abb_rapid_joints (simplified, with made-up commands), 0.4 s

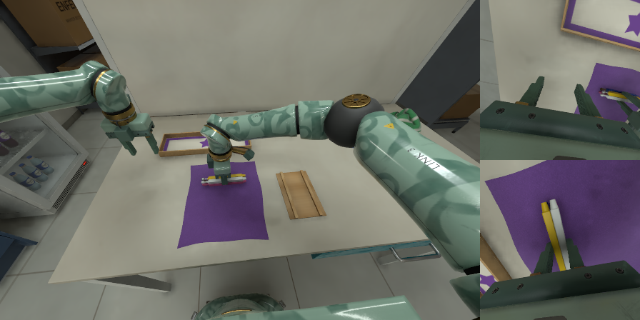R joints 98 4 -109 76 -113 85 -43, 508 15 832, 0 0 -100, -100 -1 0, 26. L joints 112 42 -109 86 -109 95 -167, 563 262 939, 0 0 -100, 0 -100 0, 60. Torso joints 277. Base. Head -6 49. Camera 170 -7 1309, 66 -6 -75, -10 -100 0
T_ROB_R: MoveAbsJ [97.5,3.8,-108.6,75.9,-112.5,84.6,-42.6], v10, fine, tool0;
T_ROB_R: g_MoveTo 25.8;
T_ROB_L: MoveAbsJ [111.6,41.6,-109.2,85.6,-109.2,95.0,-167.0], v10, fine, tool0;
T_ROB_L: g_MoveTo 60.0;
Set_torso [276.8];
Set_base [0.0,0.0,0.0];
Set_head [-5.6,48.7];

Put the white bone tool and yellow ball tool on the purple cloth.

T_ROB_R: MoveAbsJ [96.9,3.7,-108.9,75.6,-112.8,84.1,-42.4], v20, fine, tool0;
T_ROB_R: g_MoveTo 21.1;
T_ROB_L: MoveAbsJ [111.6,41.6,-109.2,85.5,-109.2,95.0,-167.1], v10, fine, tool0;
Set_base [0.0,0.1,0.0];
